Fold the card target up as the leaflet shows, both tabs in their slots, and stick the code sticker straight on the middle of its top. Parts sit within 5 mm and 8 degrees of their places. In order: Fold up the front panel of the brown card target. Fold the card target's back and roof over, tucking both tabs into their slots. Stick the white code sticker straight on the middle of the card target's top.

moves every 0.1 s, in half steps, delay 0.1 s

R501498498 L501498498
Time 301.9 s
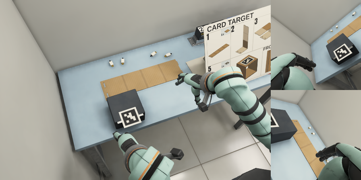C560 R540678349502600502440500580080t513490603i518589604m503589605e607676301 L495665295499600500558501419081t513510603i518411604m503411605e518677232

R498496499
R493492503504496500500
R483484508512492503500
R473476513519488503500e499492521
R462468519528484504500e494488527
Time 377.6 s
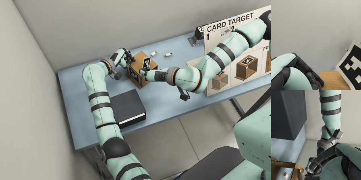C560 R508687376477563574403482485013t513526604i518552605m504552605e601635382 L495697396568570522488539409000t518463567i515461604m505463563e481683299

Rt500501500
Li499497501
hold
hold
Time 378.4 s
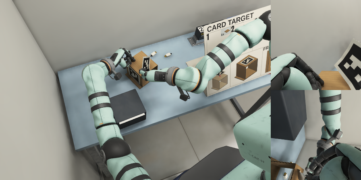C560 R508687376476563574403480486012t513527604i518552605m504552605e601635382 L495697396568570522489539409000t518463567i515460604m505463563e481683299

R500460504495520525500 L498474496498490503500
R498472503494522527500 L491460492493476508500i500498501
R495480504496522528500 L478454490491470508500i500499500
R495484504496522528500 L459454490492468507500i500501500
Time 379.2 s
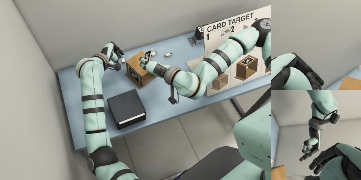C560 R506679379476561575419445519013t513526605i518552605m504552605e597647382 L480684396550579535520529406000t518463567i514460605m505463563e469681291

R495496504494520527500 L445486491491468508500
R495498504494520527500 L459490495491468508500
R495498504496522528500t500501500e477544487 L478492499494478506500
R494498506496522528500
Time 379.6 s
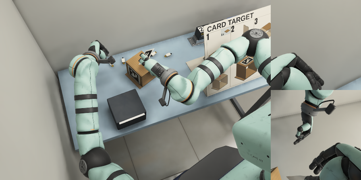C560 R505678381476560576436431534013t513526605i518552605m504552605e593658380 L469682396537584540540524412000t518463567i514460605m505463563e466678290

R496498502496514519500 L501498498499498502500
R500498500
R501496498502502501500
hold
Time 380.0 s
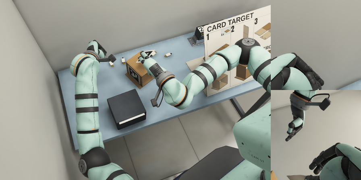C560 R504678382476559577447425540012t513527605i518552605m504552605e591662379 L468682396535585540542524412000t518463567i514460605m505463563e466678290

hold
Rt500499500
R499498502500502500500 L501494498500502500500
R493500508496506502500 L497490501500510500500
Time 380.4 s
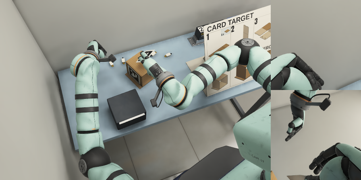C560 R503678382477559578447425540013t513527605i518552605m504552605e590663378 L468682396535585540542524412000t518463567i514460605m505463563e466678290

R486504513491512504500 L492486502500516500500
R481508517491514504500 L489482503500516500500
R483512518493512505500 L487482502500516500500
R486518517493512505500e478508490 L488480500500516500500
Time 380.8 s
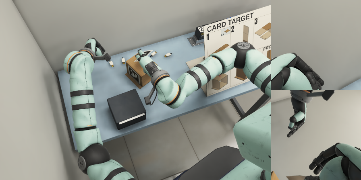C560 R500680385482563576453427549013t513526605i518552605m504552605e586666376 L466679396540585535532523408000t518463567i514460605m505463563e466673293

R489520515494514503500 L489482498500516500500
R496516507494514503500 L491486499500516500500
R500512500494510503500 L496488500500514500500
R502512497496504502500 L501492498500508500500
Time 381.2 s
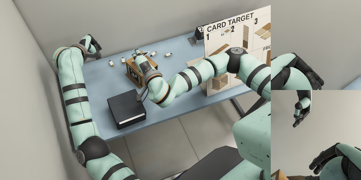C560 R498685388488566574461429558013t513526605i518552605m504552605e582670373 L463677396544585530520523405000t518463567i514460605m505463563e467667296

R505510496498502503500t500501500
R507510495497504505500
R508510493494504506500
R509510492492504509500
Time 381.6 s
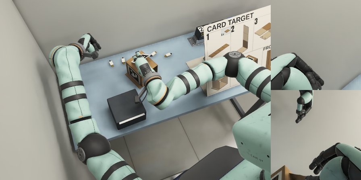C560 R498688387488568572464429561013t513527605i518552605m504552605e582673372 L463676396545585529518523404000t518463567i514460605m505463563e467666297

R508512493494506510500
R506510497494506510500
R505506499496504507500
R504500498498502503500t499499500
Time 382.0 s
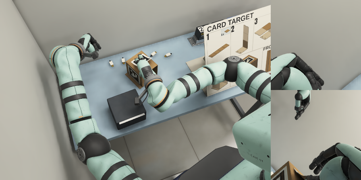C560 R499691386485571569472430566012t513527605i518552605m504552605e583678370 L463676396545585529518523404000t518463567i514460605m505463563e467667297

hold
R503496499
Re500488504
hold
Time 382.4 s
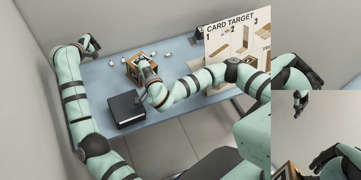C560 R500691386485571569473430566013t512526605i518552605m504552605e583677371 L463676396545585529518523404000t518463567i514460605m505463563e467666297

hold
Rt501500500
hold
L504496498
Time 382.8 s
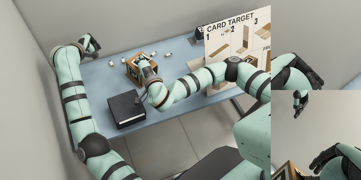C560 R500691386485571569473430566013t512526605i518552605m504552605e583677371 L463676396545585529518523404000t518463567i514460605m505463563e467666297

hold
L504496498
hold
hold
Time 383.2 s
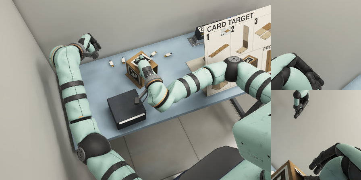C560 R500691386485571569473430566013t513526605i518552605m504552605e583677371 L463676396545585529518523404000t518463567i514460605m505463563e467666297

R499496497498500496500t500501500
R500496496494500494500
R499498497487500490500
R500502500479500488500
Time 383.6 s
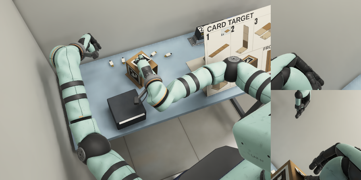C560 R499691386488574566471434569013t513527605i518552605m504552605e582677370 L463676396545585529518523404000t518463567i514460605m505463563e467666297

R500502500476500486500
R501500503474500485500
R501500503472500484500t500499500e488484500
R499500502474500485500
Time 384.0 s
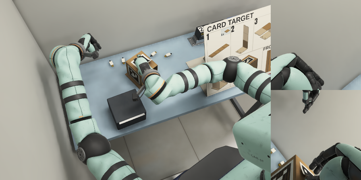C560 R499693386497586551464452580012t513527605i518552605m504552605e580675370 L463676396545585529518523404000t518463567i514460605m505463563e467666297

R500498500484500491500
hold
L504496498
hold
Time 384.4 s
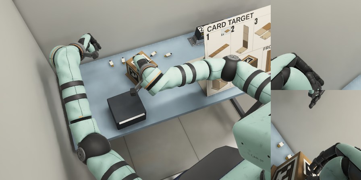C560 R499693386502591542462462584013t513526605i518552605m504552605e579674370 L463676396545585529518523404000t518463567i514460605m505463563e467666297

hold
hold
R503498499
R504498500
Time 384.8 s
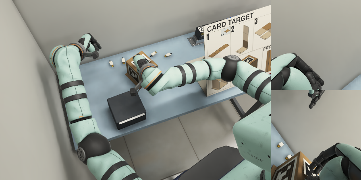C560 R499693386502591542462462584013t513526605i518552605m504552605e580674370 L464676396545585529518523404000t518463567i514460605m505463563e467666297

hold
hold
hold
R502496497e498482508
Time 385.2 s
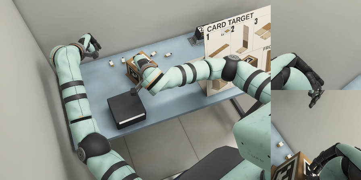C560 R499693387502591542462462584013t513526605i518552605m504552605e580674370 L464676396545585529518523404000t518463567i514460605m505463563e467666297

Re497454517
Re498434520
Rt499501499e496424519
Re493426512
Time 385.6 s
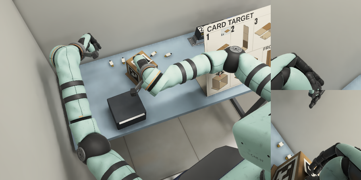C560 R499693387502590543462461584013t513526604i518552605m504552605e579661374 L464676396545585529518523404000t518463567i514460605m505463563e467666297

hold
R503494499e497482501
hold
Rt500499501
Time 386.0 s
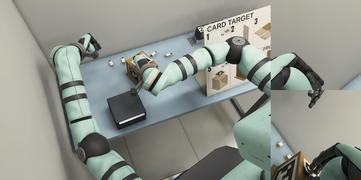C560 R499693387502591542462462584012t512527604i518552605m504552605e579655375 L464676396545585529518523404000t518463567i514460605m505463563e467666297

Rt501499501
R503496499497502498500
R502498501484504495500
R501498503473506494500
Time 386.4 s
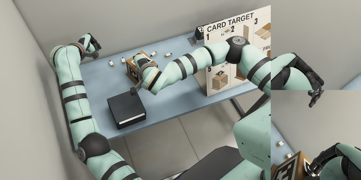C560 R499693387504593537463467587013t513526605i518552605m504552605e579655375 L464676396545585529518523404000t518463567i514460605m505463563e467666297

R501498505467506493500
R501498505466506492500
R501500505466506492500
R501500505467508493500
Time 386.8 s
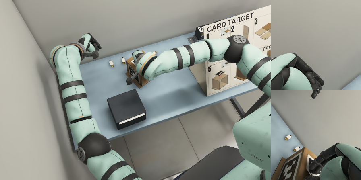C560 R499694388511599511466493594013t513526605i518552605m504552605e578654374 L464676396545585529518523404000t518463567i514460605m505463563e467666297

R502500504467508493500
R502500504469506494500
R502500501483502497500
R503500499
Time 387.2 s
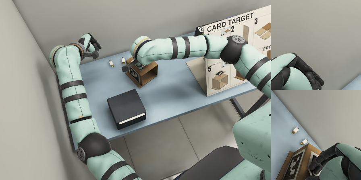C560 R499694388516598491470514594013t513526605i518552605m504552605e576653373 L463676396545585529518523404000t518463567i514460605m505463563e467666297

R504500498500500500500t500501500
R505502496
hold
hold
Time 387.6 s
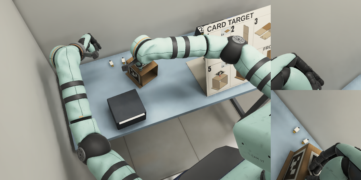C560 R499694388516598490470514594013t513527605i518552605m504553605e576653373 L464676396545585529518523404000t518463567i514460605m505463563e467666297

Rt499500500i500501500
R505502496t499497500i500504500m500503500
R505504491
R506502490t499491500i501509501m500508500
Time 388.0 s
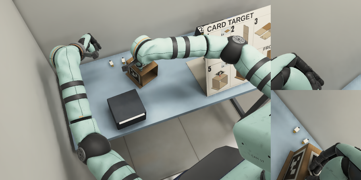C560 R499694387516598491470514594015t512525605i517553604m504554605e576653373 L464676396545585529518523404000t518463567i514460605m505463563e467666297

R507500488t500494500i501507501m500503500
R506500490t500488499i501514501m500507500
R505500491t500496500i500510501m500501500
R505500491t500495500i500515501m500506500
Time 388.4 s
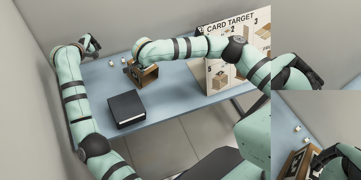C560 R500694385516598490470514594031t512516604i518559605m503560605e577653374 L464676396545585529518523404000t518463567i514460605m505463563e467666297

R504500493t500496500i500516500m500505500
Ri500515500m500505500
Ri500513500
hold
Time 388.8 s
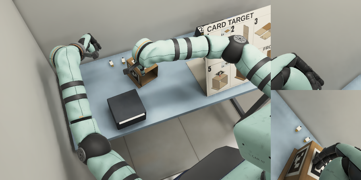C560 R500694384516598491470514594042t512513604i518569605m503565605e577653374 L464676396545585529518523404000t518463567i514460605m505463563e467666297

Ri501507500
Ri501504500
Ri501503500
R502502501t501501500i500501500
R503496499t501502500i500499500m500499499
R502488501t501509499i500494500m500497499
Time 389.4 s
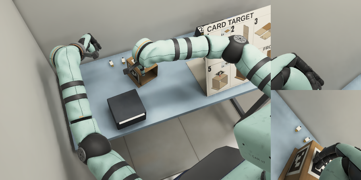C560 R500694384516598491470514594043t512513604i518570605m503566605e577653374 L464676396545585529518523404000t518463567i514460605m505463563e467666297

R498486515503490506500t501516498i500489500m500495499
R497490529508482514500t501519496i500487499m500494499
R498498536511478518500t499494501i500500501m500502501
R496506535509480517500t499488502
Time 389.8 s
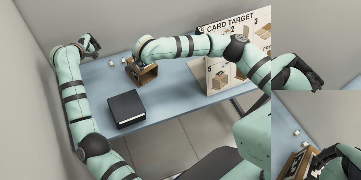C560 R499692389510599495461508592019t514528602i518559605m503560604e581655376 L463676396545585529518523404000t518463567i514460605m505463563e467666297

R500508521506488510500m500505501
R501508505i500502500
R503506499
R504504498
